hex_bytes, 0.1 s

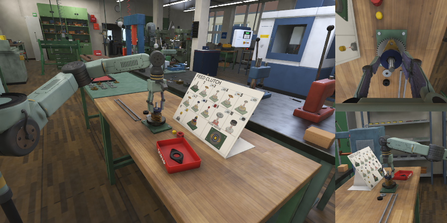R -46 335 831, 0 100 0, -84 0 -54, 55. Base. Camera 1304, 1 39 92, 100 -4 0

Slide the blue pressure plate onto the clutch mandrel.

7FF7FA82F8008008009AD800800800
